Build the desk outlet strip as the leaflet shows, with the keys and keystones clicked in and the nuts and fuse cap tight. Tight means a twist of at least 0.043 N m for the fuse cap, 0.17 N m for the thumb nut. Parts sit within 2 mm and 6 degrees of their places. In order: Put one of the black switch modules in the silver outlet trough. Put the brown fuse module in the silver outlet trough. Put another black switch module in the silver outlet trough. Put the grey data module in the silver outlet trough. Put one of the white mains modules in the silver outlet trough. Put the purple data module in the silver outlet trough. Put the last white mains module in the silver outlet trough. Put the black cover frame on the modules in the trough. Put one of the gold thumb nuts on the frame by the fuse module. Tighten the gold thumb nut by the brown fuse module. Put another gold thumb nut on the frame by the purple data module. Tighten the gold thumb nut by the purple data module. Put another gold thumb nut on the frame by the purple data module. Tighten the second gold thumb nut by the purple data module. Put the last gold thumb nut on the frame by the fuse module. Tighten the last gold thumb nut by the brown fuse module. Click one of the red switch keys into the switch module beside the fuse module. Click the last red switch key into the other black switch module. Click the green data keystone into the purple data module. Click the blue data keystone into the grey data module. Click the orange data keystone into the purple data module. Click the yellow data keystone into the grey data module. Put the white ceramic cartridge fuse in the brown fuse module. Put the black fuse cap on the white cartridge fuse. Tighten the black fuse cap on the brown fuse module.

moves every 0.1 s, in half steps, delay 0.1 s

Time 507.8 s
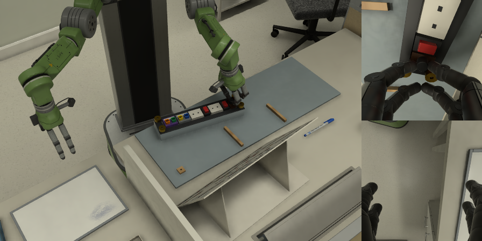C548 R394757468500600500560500420126t518426647i518574647m482574647r482426647e412697543 L545761517523596513452500588013t519515646i518486646m482493644r482506644e513708584

L502498492500600500500t500501501i500498501m500495502r500505502
Re500498498 L500498500500526500500t500502501i500497500m500494502r500506502e498518508
L500500508500444500500t500501500
L497500512500394500500
L495498513500380500500t500496500i500503500m500499501r500502501
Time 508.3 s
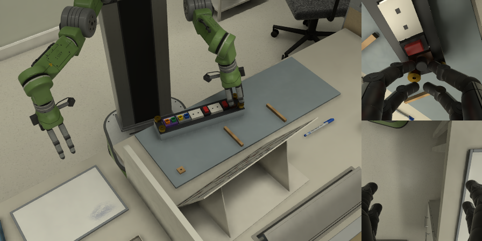C548 R394757468500600500559500420126t518426647i518574647m482574647r482426647e412697543 L545761516526597502494500600018t519517647i518483646m482488646r482511646e512713589

L493498513500382500500t500497499i500503499m500502499r500498499
L493498513500400500500t500493497i500509497m500508497r500492497
L499498506498474500500t500491496i500513495m500513495r500486495
L505498497498556500500t500490496i500513495m500512495r500488495
L508498492500606500500i500513495
